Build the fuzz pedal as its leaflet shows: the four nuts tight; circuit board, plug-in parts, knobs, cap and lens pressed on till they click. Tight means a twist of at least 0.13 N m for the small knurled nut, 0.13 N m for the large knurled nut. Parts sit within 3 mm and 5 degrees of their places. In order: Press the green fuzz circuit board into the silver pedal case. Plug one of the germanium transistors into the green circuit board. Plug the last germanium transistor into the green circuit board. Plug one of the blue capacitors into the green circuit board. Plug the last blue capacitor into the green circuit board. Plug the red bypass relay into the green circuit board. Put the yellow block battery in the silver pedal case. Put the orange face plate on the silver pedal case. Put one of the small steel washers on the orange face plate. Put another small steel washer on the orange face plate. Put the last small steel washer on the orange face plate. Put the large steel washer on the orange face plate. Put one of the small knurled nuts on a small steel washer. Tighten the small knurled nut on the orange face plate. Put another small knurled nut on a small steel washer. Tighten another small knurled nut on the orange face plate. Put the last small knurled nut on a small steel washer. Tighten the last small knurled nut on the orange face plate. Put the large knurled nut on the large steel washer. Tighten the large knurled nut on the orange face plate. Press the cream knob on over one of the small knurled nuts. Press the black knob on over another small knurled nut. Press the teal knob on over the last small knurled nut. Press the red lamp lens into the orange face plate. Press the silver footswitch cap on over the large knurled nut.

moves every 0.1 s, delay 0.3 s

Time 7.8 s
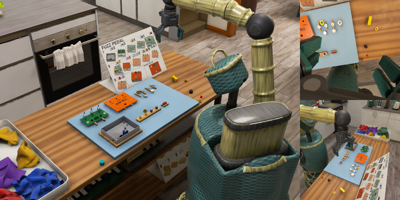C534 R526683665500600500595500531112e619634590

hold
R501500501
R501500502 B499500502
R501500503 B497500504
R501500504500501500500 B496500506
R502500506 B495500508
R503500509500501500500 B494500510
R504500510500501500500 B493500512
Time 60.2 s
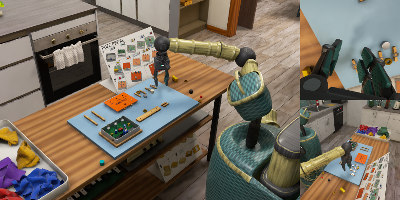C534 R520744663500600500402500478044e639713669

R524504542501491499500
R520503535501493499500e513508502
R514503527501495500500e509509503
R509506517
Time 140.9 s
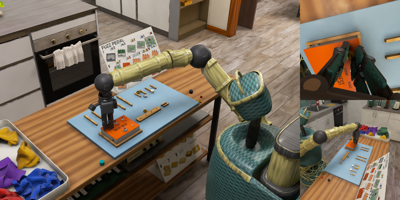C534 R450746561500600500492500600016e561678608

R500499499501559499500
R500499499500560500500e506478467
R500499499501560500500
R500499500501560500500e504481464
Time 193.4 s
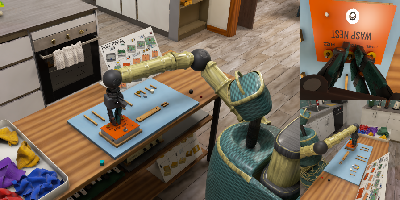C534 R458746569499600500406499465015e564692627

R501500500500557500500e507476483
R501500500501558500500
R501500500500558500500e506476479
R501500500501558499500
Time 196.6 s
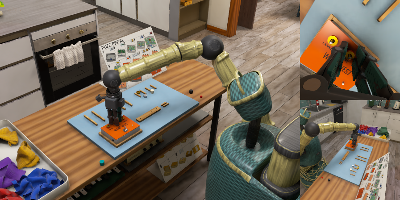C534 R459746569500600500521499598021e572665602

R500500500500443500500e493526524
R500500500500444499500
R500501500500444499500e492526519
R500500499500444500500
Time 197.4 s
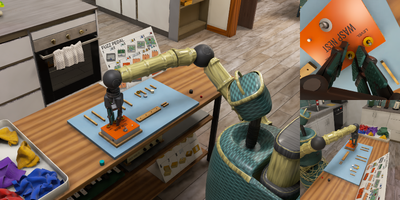C534 R459746569500600500400500507021e566686623

R500501499500446500500e492521509
R500500499500446500500e491522508
R500500500500446500500
R500500500500446500500e493519506
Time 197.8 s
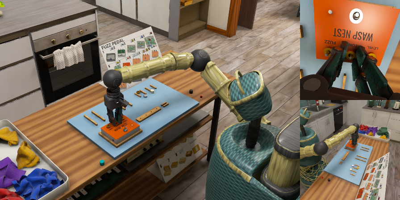C534 R459746569499600500433500426021e562698630

R500500499501446500500e492520506
R500501500500447499488
R500500500500465499500e495511502
R500500499500488500500
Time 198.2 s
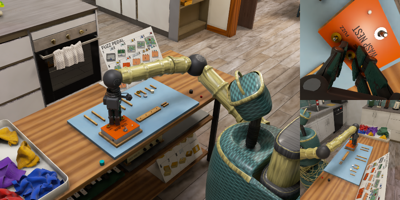C534 R458746569499600500507500400021e559706633

R500500500500516500500
R501500500500539500500e505487497
R501500500500551500500e506484496
R501500500500554500500e506482494
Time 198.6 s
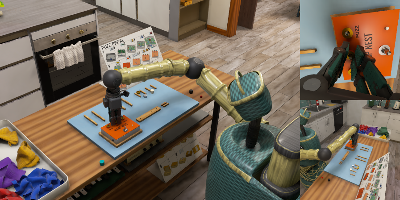C534 R458746569500600500528500404016e559708633

R500500499501555500500e506480492
R500500499501555500500
R500500499500555500500e507479491
R500500500500555500500
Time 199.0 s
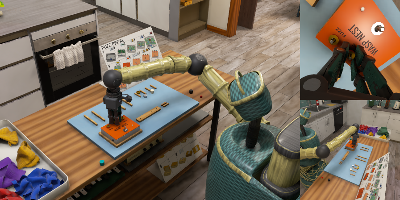C534 R459746569500600500453500412016e561701631

R500500500500554500500e506479489
R500500499500555500500
R500500499500555500500e506478486
R500500499500556500500
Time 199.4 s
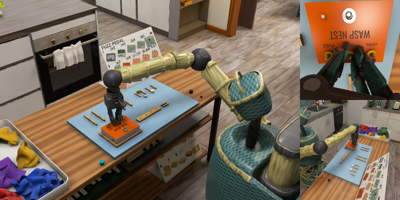C534 R459746569500600500403500474016e564692627

R500500500500556500500e506477482
R500500500501556499500
R500500500500557499500e505476479
R500500500501558500500
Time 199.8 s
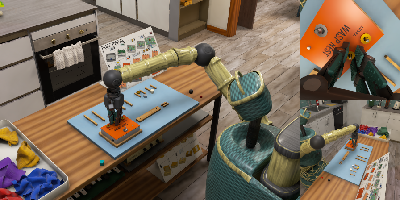C534 R459746569499600500416500554016e568681620

R500500500501557500500e506476475
R500500500501557500500
R500500500500559500500e505476469
R500500500501560500500
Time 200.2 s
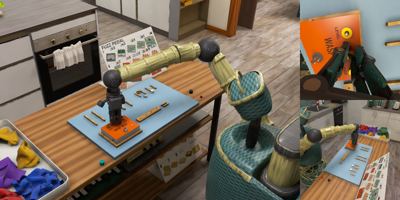C534 R459746569500600500485500599016e570671610

R500500500501559500500e503477464
R500500500501560499500
R500500500500560499500e502481459
R500500500501560500500
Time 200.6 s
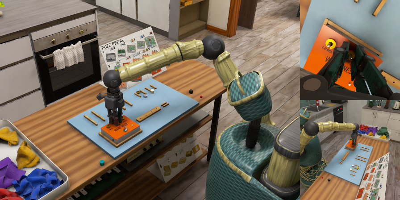C534 R459746569500600500567501574015e573661597

R500500500501560500500e500484454
R500499500501547499500
R500499500501523499500
hold
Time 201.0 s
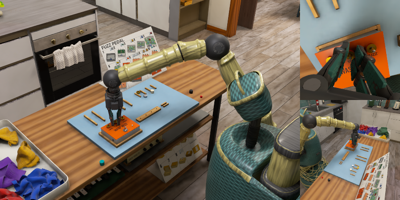C534 R458746569500600499600500494015e574653579

hold
R501499500500499500515
R501499500500494500506
R501499500500474500500e501506522
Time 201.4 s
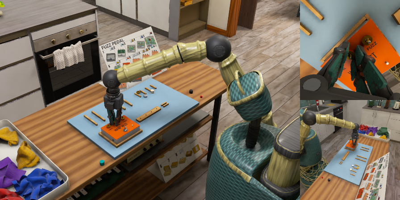C534 R458746569500600500596500474015e573652573

R500500500500452500500
R500501501500442500500e500515544
R500500500500441500500
R500500499500440500500e497520541
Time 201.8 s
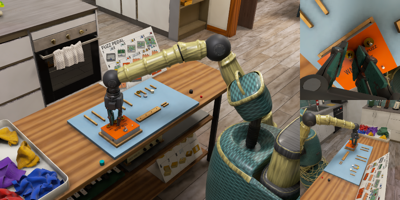C534 R459746569500600500600500500022e573653577

R500500500500440500500
R500500500500440500500e496524537
R500500500500441500500
R500501500500441499500e493526532
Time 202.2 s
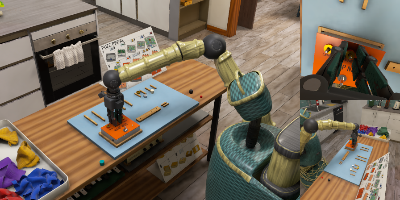C534 R459746569500600500563500578022e573660595

R500500500500441499500
R499501500500442500500e493526526
R500500499500443500500
R500500500500443500500e493526521
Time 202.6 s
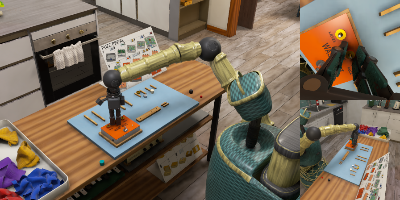C534 R459746569500600501480499598022e571670610

R500500499500443500500
R500501500500444499500e492526518
R500500500500445499500
R499501500500445500500e492523514
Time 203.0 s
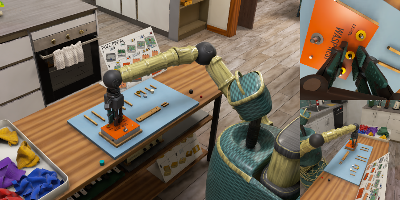C534 R459746569499600500408499539022e567684622

R500500499500446500500
R500500499500446500500e493522511
R500500499500446500500
R500501501500446499500e492522508
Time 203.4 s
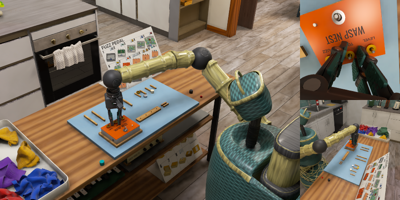C534 R459746569500600500408500460022e564693628

R500500500500446500500
R500501499500445500500e493521507
R501500500500446500500e493520506
R500501500500447500487e493519505
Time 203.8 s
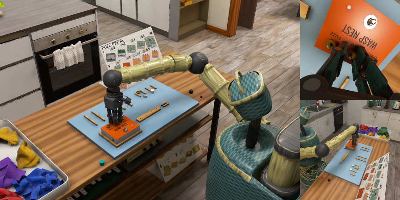C534 R459746569500600500456500410022e561700631

R500500500500463500500
hold
R500500500501513500500e500496498
R500499500500537500500
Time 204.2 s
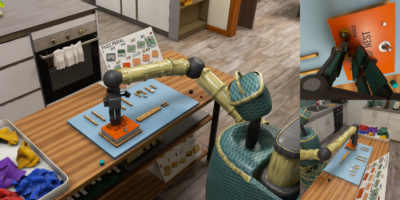C534 R459746569500600499535500406015e558710634

R500499500500550500500e505483495
R500499500500554500500
R500499500500555500500e506481493
R500499500500555500500
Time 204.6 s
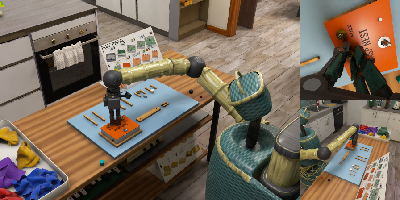C534 R459746569500600500494500400015e560706633

R500499500500555500500e506480491
R500499500501555500500
R500499500500554500500e506479489
R500499500500555500500
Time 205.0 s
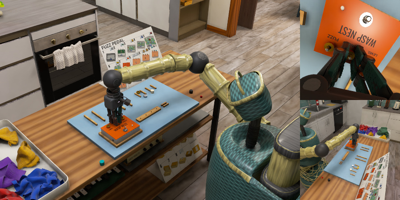C534 R459746569499600500423499437015e563697630

R500499500500555499500e506478487
R500499500500556499500
R500499500501556500500e507476483
R500499500501557500500
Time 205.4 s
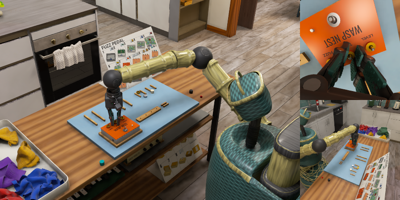C534 R459746569500600500401500513015e566688625

R500499500500557500500e507476480
R500499500500557500500
R500499500500557500500e506475475
R500499499501557499500
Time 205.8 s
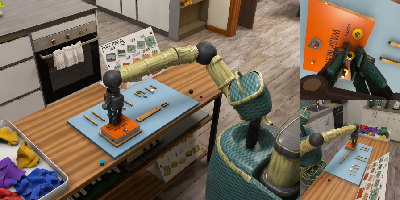C534 R459746569500600500444500583015e569678617

R500499500501559499500e505476470
R500499499501560500500
R501499500501560500500e505476465
R501499500501560500500
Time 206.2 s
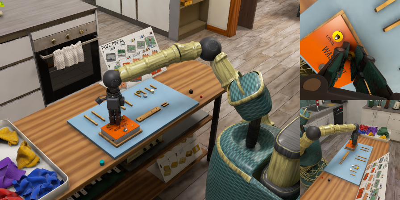C534 R459746569500600500526500596015e571667605

R500499500500560500500e503479460
R500499500501560500500
R500499500501560500500e500484455
R500499500501549500500
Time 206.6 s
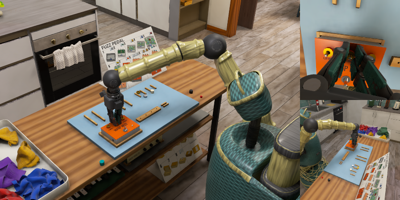C534 R459746569500600499587500550015e573659594

R500499500501525500500
R500499500501507500500
hold
R500499500500500500500
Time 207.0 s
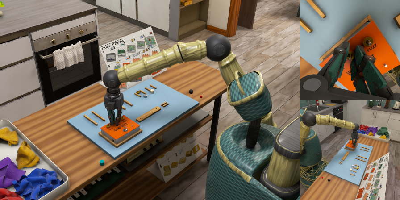C534 R459746569500600500597500474015e573653575

R500499500500499500514
R500499500500498500507
R500499500500487500500
R500500499500465500500e500509529
R500500500500448500500
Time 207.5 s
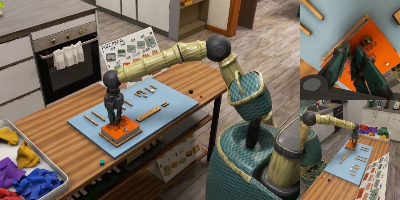C534 R458746569500600500597500474023e573652575

R500501501500441500500e498518544
R500500500500440500500
R500500500500441499500e496522540
R500500500500441499500
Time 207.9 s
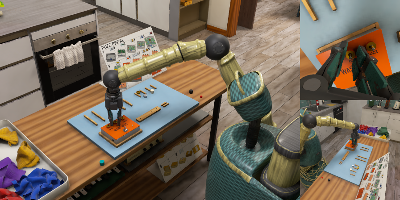C534 R459746569500600500595500530022e573658590

R500501500500440500500e495524535
R500500500500441500500
R501500500500442500500e494525529
R500500499500443500500
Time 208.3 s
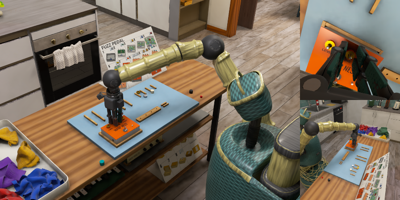C534 R458746569500600500536499593022e571667606

R500501500500443500500e493526524
R500500500500443500500
R500501500500444499500e492525520
R500500499500444499500
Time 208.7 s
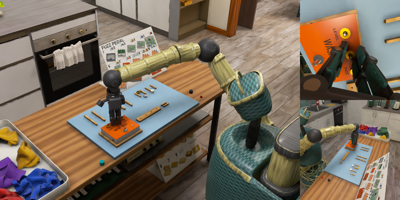C534 R459746569500600500453499588022e569678617

R500501500500444500500e492525516
R500500500500445500500
R500500500500446500500e492523513
R499500499500446500500
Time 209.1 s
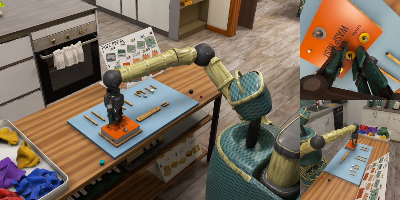C534 R459746569500600500406500534022e566685623

R500501500500446500500e492523511
R500500500500446500500
R500500499500446500500e493521508
R500500499500446500500
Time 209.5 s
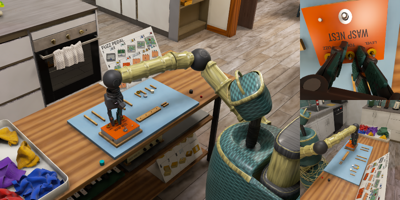C534 R458746569500600500416500446022e562697630

R500501500500445500500e492520506
R500500500500446500500e492520505
R500500499500451500487
R500500499500469500500e496510502
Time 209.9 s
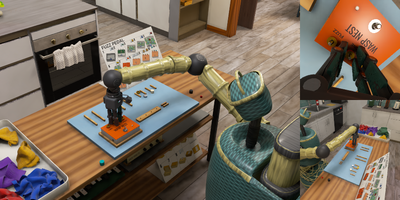C534 R458746569500600500481500402022e560706633

R501500499501493500500
R500500500500521500500
R500500500500542500500e504487496
R500500500500552500500
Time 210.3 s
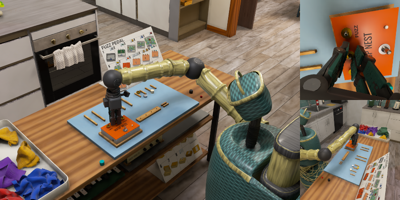C534 R458746569500600500537500407015e558710634

R500500500500555500500e505483494
R500500500500555500500
R500500500500554500500e506481493
R500500500500554500500
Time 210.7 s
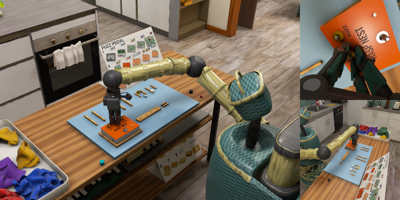C534 R458746569500600500477500403015e560704632

R500500500500554500500e507479490
R500500500501554500500e506480489
R500500500501555499500
R500500500500555499500e507477486
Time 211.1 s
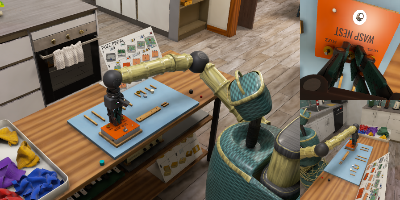C534 R459746569499600499413499450015e563695629

R500500500500554500500e507478486
R500500500501555500500e507477485
R500500500501556500500
R500500500500556500500e507475480
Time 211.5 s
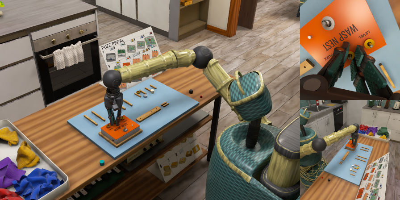C534 R459746569500600500404500528015e566686623

R501500500500557500500
R500500500501557500500e506476475
R500500500501558499500
R500500500500559499500e505475470
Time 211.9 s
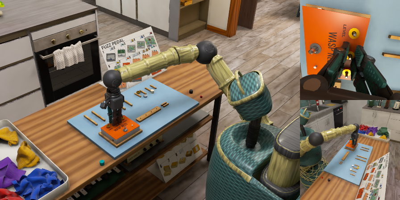C534 R459746569500600499457500590015e570675615

R500500500501559500500e505476468
R500500500501560500500
R500500500501560500500e504477461
R500499500501560500500
